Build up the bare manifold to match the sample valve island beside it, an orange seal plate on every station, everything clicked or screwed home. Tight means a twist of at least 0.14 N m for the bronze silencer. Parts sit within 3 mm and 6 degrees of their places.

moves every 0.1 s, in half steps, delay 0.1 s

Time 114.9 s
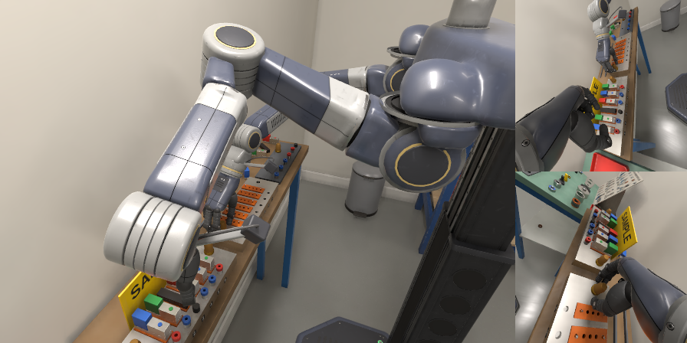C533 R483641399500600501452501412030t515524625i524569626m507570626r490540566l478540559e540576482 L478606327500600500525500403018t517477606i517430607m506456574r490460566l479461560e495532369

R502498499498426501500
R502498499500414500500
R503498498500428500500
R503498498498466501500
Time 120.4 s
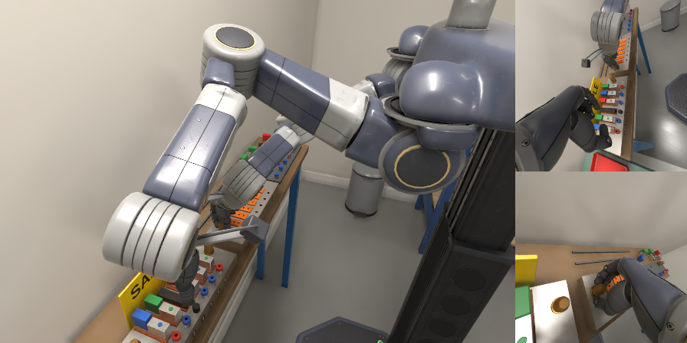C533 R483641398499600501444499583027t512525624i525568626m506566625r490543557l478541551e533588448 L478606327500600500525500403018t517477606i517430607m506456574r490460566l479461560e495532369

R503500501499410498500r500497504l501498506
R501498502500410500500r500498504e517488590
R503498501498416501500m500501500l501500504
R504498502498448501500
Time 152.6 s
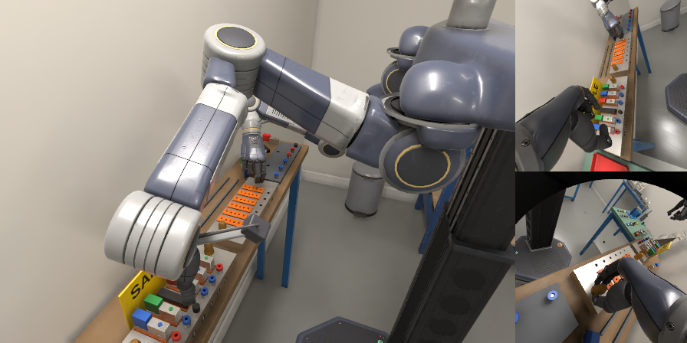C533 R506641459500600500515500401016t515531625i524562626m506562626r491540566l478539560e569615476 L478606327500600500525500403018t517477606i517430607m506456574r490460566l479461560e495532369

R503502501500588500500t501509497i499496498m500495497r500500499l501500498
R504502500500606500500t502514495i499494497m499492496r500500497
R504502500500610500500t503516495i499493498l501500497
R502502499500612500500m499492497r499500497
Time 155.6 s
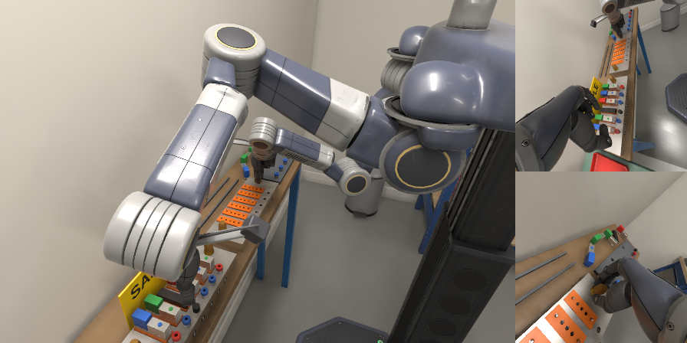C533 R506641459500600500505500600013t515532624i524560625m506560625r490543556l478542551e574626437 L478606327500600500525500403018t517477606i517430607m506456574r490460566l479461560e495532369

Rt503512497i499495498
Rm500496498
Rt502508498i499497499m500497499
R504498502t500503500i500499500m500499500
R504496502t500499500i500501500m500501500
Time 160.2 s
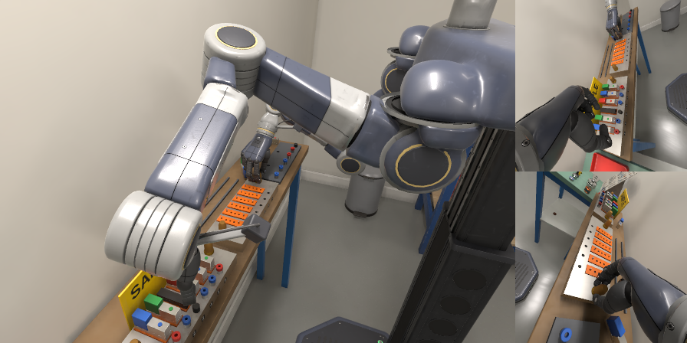C533 R506641458501600500427500431013t515531624i524559625m506561625r490540563l479539557e587627461 L478606327500600500525500403018t517477606i517430607m506456574r490460566l479461560e495532369

R501500502501610502500l500500498
R504500502503608501500r500500497l500500498
R504500502502608499500r500500497l500501498
R504500502499606498500
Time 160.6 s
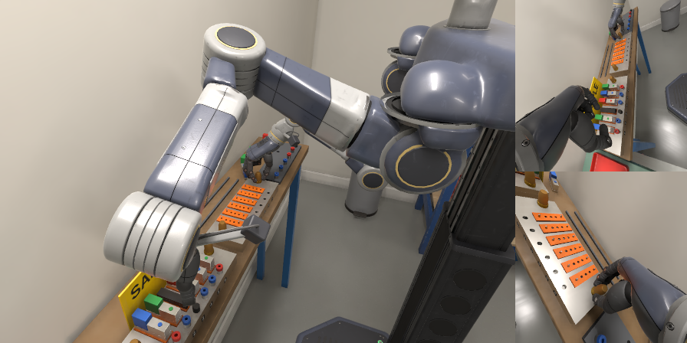C533 R506641458500600500400500508013t515531624i524559626m507561626r491540560l479540554e597630448 L478606327500600500525500403018t517477606i517430607m506456574r490460566l479461560e495532369

R504500502500604500500r499501497l500501498
R504500502502604499500
R505500501501606497500
R504500502500608500500r500501499l500501498
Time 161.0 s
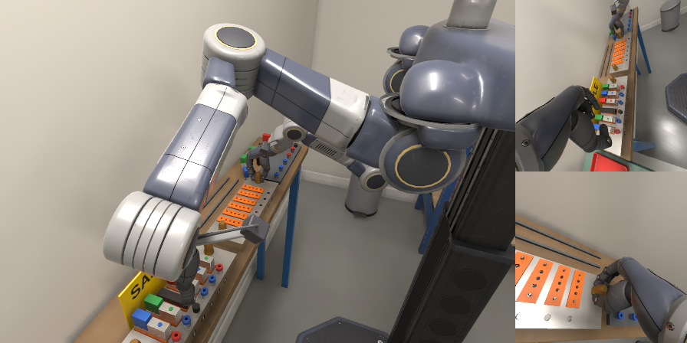C533 R506641458500600500436500576013t515532624i524559626m507561626r490541557l478541552e590629451 L478606327500600500525500403018t517477606i517430607m506456574r490460566l479461560e495532369

R504500502500582500500
R505498501500548500500e452488513
R505498501499530498500r500502499
R505500501499526498500
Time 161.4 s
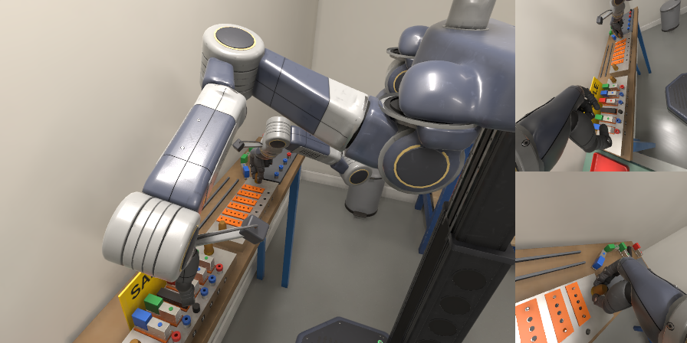C533 R506641459500600500476500597013t515531624i524559626m507561626r490542556l478542551e579627453 L478606327500600500525500403018t517477606i517430607m506456574r490460566l479461560e495532369

R503498501500526500500e479496471
R503498501498526501500e486500439
R503498501497526499500e488498431
R504498502499526498500e484494435
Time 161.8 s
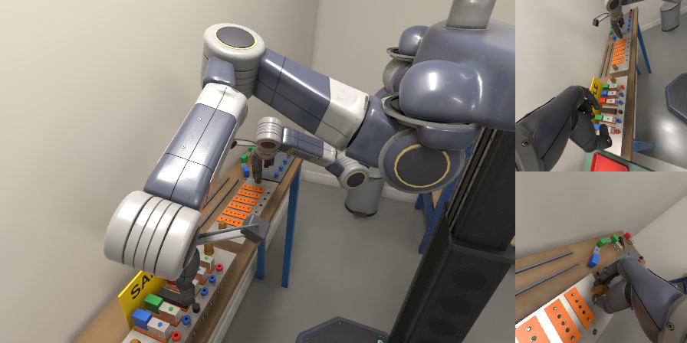C533 R506641459500600500496500600013t515531624i524558626m507560626r490543556l478542551e576626443 L478606327500600500525500403018t517477606i517430607m506456574r490460566l479461560e495532369

R504498500500520500500e488496454
hold
hold
hold
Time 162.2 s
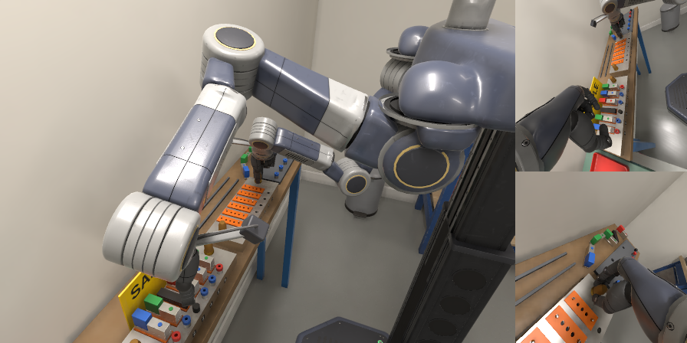C533 R506641459500600500505500600013t515531624i524558626m507560626r490543556l478542551e575626437 L478606327500600500525500403018t517477606i517430607m506456574r490460566l479461560e495532369

hold
Rt501507498i499496498m499496498
R504496500t499500500i500499500m500499500
Rt500498500i500501500m500502500
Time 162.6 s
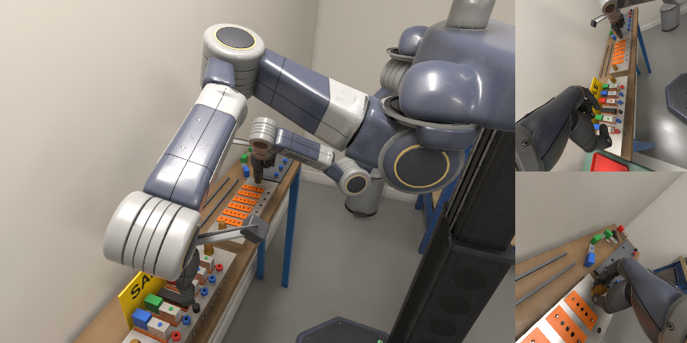C533 R506641459500600500505500600014t516530624i524559626m506561626r490543556l478542551e575626437 L478606327500600500525500403018t517477606i517430607m506456574r490460566l479461560e495532369

R503494501500492500500t500497500i500502500m500503500
R503496501500452500500t500496500i499503500m500504500
R501498502498410501500t500493500i500510499m500508500r500499502l500499501
R501500502498394501500t500496500i500509499r500496504l501498505
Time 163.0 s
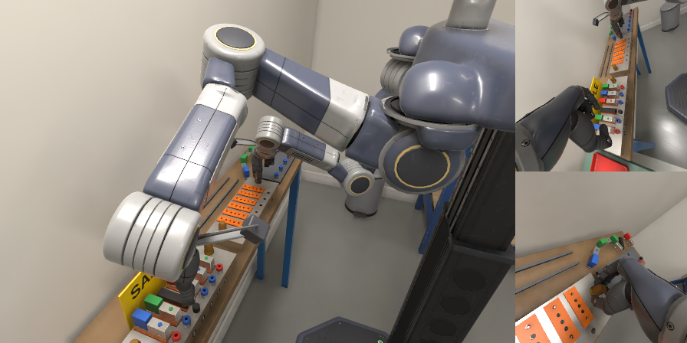C533 R506640459501600500471501596024t515526625i524564626m506566626r490543556l478541551e582628440 L478606327500600500525500403018t517477606i517430607m506456574r490460566l479461560e495532369

R503500501500390500500i500506500m500504500r500499505l500499504
R503500501500390500500i500501500r500499503l501498504
R501500502499390503500t500501500r500501504l500499504
R501498502499392503500l501499504
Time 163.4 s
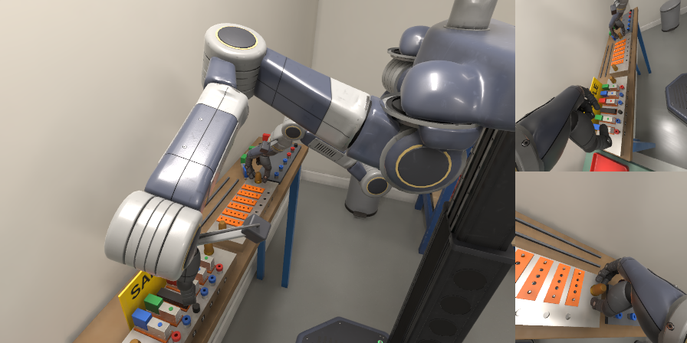C533 R506641459502600500410502543031t515524624i524570626m506570626r490541561l479539556e595630442 L478606327500600500525500403018t517477606i517430607m506456574r490460566l479461560e495532369

R503496501499394503500r500501503
R501498502499392503500r500500502
R501498502498390501500l500500501
R501498502498390501500r500499501e419484523
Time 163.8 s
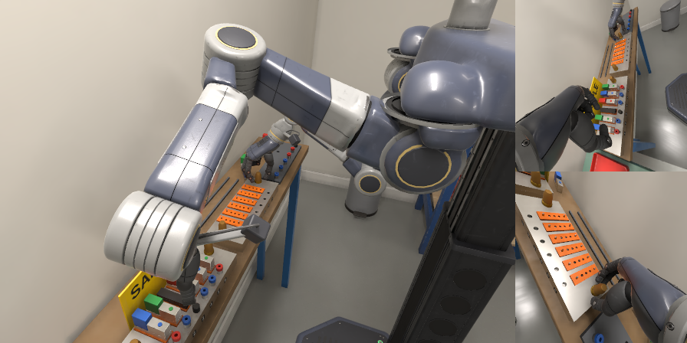C533 R507641459501600501411501454030t515524624i524570626m506570626r490541565l479539559e588630445 L478606327500600500525500403018t517477606i517430607m506456574r490460566l479461560e495532369

R501496502497394502500r500499501
R502496499497416502500
R503498501500440500500
R503498501500452500500
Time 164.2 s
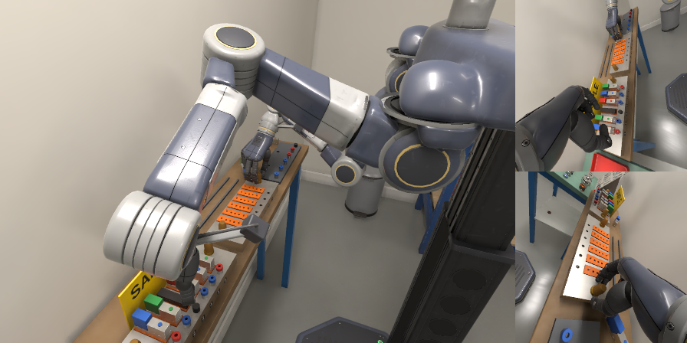C533 R506640459500600500448500415030t515524624i524570626m506570626r490540566l479539560e574625450 L478606327500600500525500403018t517477606i517430607m506456574r490460566l479461560e495532369

R503498501500456500500
R502498499500456500500e481484548
R500498500500452500500e494480579
R501500502500450500500e495474588
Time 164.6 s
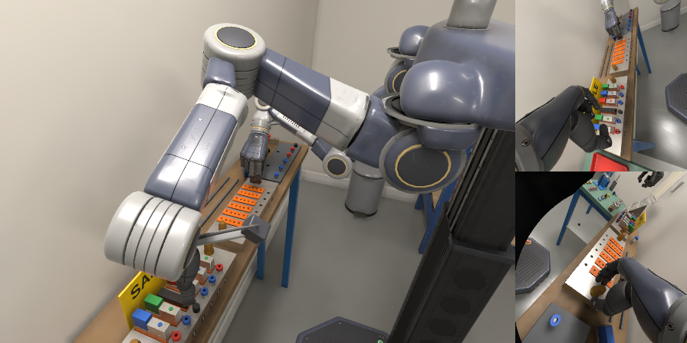C533 R506640459500600500482500402030t515524624i524570626m506570626r490540566l479539560e570622461 L478606327500600500525500403018t517477606i517430607m506456574r490460566l479461560e495532369

R503500501500448500500e489466582
R504500500499450498500e485462571
R504500500499468498500
hold
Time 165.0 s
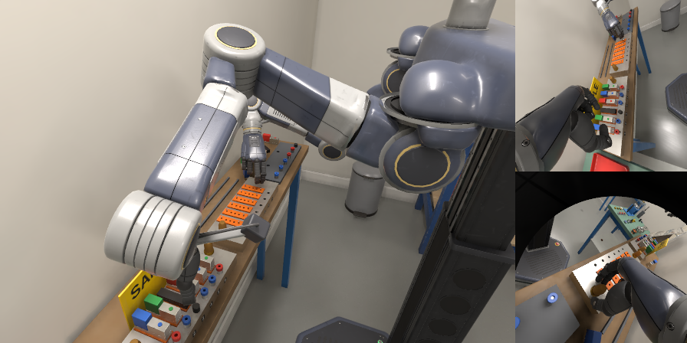C533 R506640459500600500515500401030t515524624i524570626m506570626r490540566l479539560e568615475 L478606327500600500525500403018t517477606i517430607m506456574r490460566l479461560e495532369

hold
hold
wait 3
R502498499
hold
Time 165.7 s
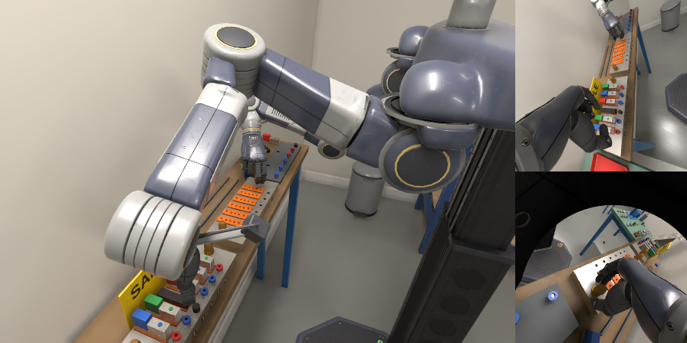C533 R506640459500600500515500401030t515524624i524570626m506570626r490540566l479539560e568615474 L478606327500600500525500403018t517477606i517430607m506456574r490460566l479461560e495532369

hold
R502500499t500504500i500496500m500496500e501494511
Rt500505500i500494500m500494500e503494514
R501502502t500505500i500494500m500494500
Rt500505500i500494500m500494500
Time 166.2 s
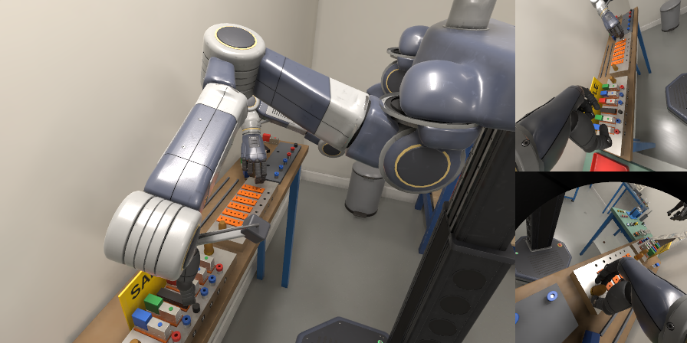C533 R506641459500600500515500401020t515529625i524564626m506564626r490540566l479539560e568615476 L478606327500600500525500403018t517477606i517430607m506456574r490460566l479461560e495532369

R502502499t500504500i500494500m500494500
R503502498500508500500t500505500i500494500m500494500
R504502500500546500500t500503499i499498499m500498499
R503502501501586502500t501510497i499497498m500497497r500500499l500501498
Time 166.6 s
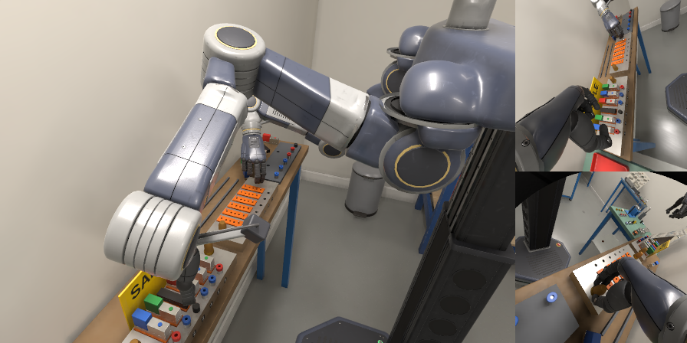C533 R506641459500600500501500400015t515530625i524560626m507560627r490540566l479539560e571617475 L478606327500600500525500403018t517477606i517430607m506456574r490460566l479461560e495532369

R503502501501606502500t502515495i498495497m499494496r500500497l501500497
R503500501500612500500t502516495i499494498m499493497l501500497
R503500501500612500500m499492497r500500497l501501497
R503500501500610500500i499493498r500500497l501500497
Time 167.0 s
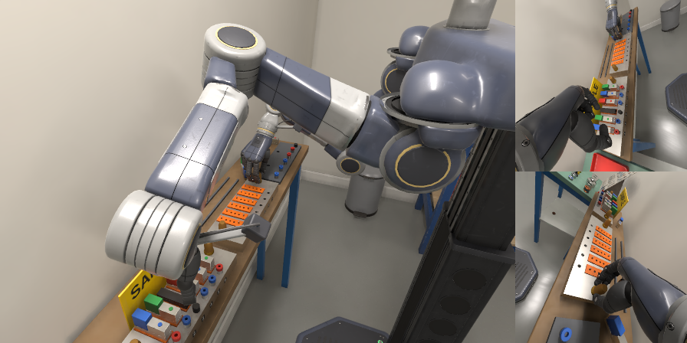C533 R506641459500600500427500432013t515532624i524560625m506561625r490540562l479539556e587627461 L478606327500600500525500403018t517477606i517430607m506456574r490460566l479461560e495532369

R502500499500608500500l500500498
R501500502500608500500r500500497l500500498
R503500501500608500500
R503500501502606499500t503514496r499501497l500501498
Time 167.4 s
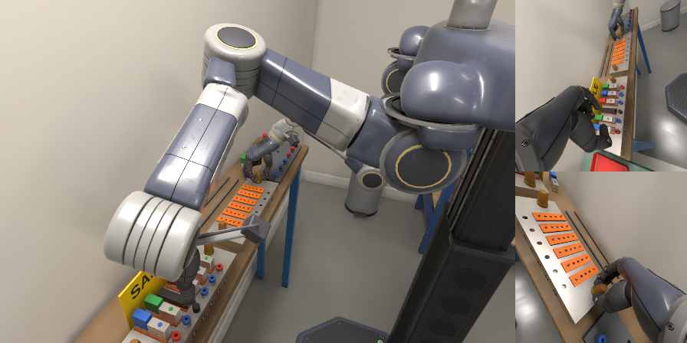C533 R506641459500600499400501508013t515532624i524560625m506561625r491540559l479540553e597630448 L478606327500600500525500403018t517477606i517430607m506456574r490460566l479461560e495532369

R502500499502604499500
R502500499502604499500
R503500501500606500500r500501499l500501499
R503500501500608500500
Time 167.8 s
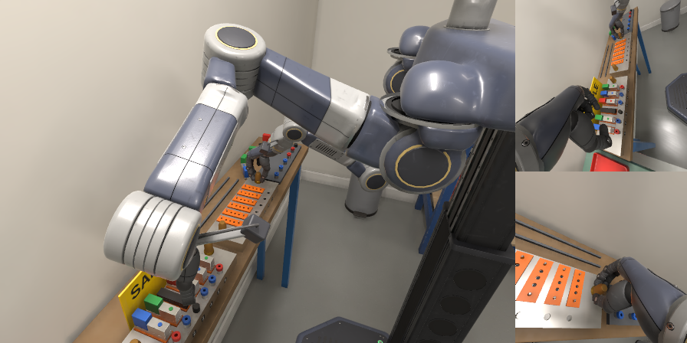C533 R506641459500600499436500577013t515532624i524560625m506561625r490541557l479541552e591630450 L478606327500600500525500403018t517477606i517430607m506456574r490460566l479461560e495532369

R501498502502582499500
R501498502500548500500r500501499l500501499e452486513
R503498501500530500500
R503498501500526500500
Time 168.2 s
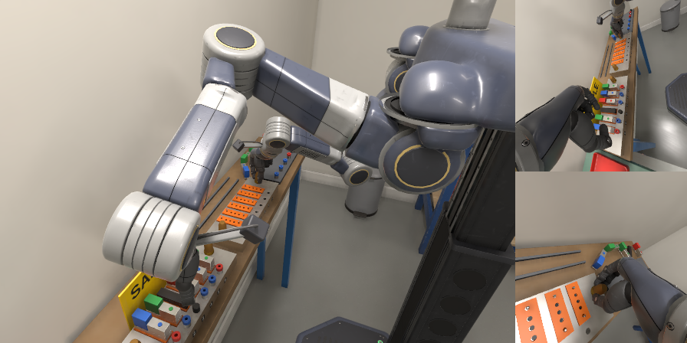C533 R506641459500600501476499597013t515532624i524560625m506561625r490542556l478542551e579627453 L478606327500600500525500403018t517477606i517430607m506456574r490460566l479461560e495532369

R501498502498526501500e478496473
R501498502498526501500e484500444
R501498502500526500500e485500433
R501498502500526500500e484496435
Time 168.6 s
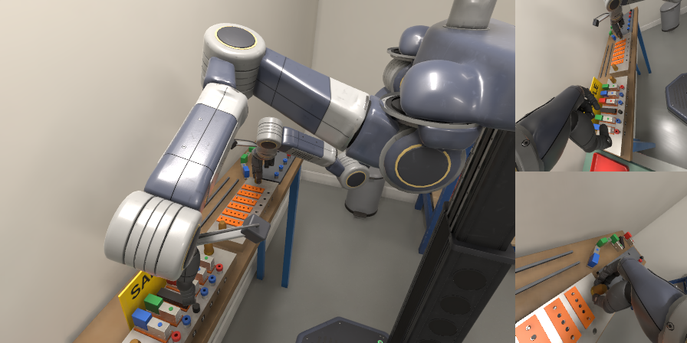C533 R506641459500600500496500600013t515532624i524560625m506560625r490542556l478542551e576627443 L478606327500600500525500403018t517477606i517430607m506456574r490460566l479461560e495532369

R503498501500520500500e487494452
R503500501
R503500501500502500500
hold
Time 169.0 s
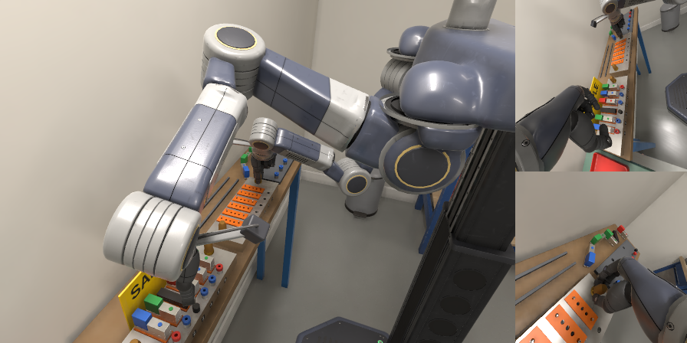C533 R506641459500600500505500600013t515532624i524560625m506560625r490542556l478542551e575626437 L478606327500600500525500403018t517477606i517430607m506456574r490460566l479461560e495532369

hold
R503498501t501508498i499497499m500497499
R503496501t499500500i500499500m500500501
Rt500498500i500501500m500502500
R504494502500492500500t500497500i500503500m500503500
R504496502500454500500t500497500i500504500m500504500
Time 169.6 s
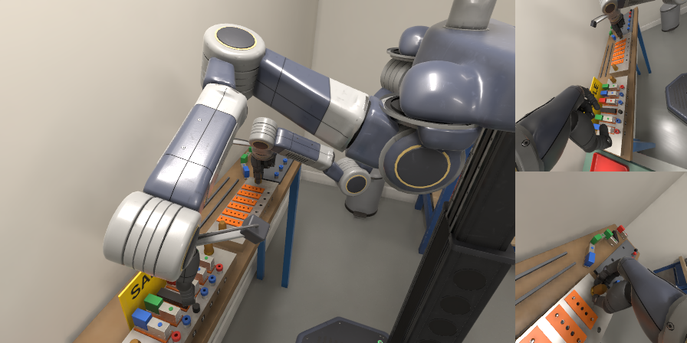C533 R506641459500600500504500600017t514530625i524561626m506562626r490542556l478542551e575626437 L478606327500600500525500403018t517477606i517430607m506456574r490460566l479461560e495532369

R503498501498412501500t500494500i500507500m500507500r500499502l500499501
R505498501498394501500t500496500i500506500r500497503l501497503
R505498501500390500500t501497500r500499506l500499504
R503500501501390502500r500499504l501498504
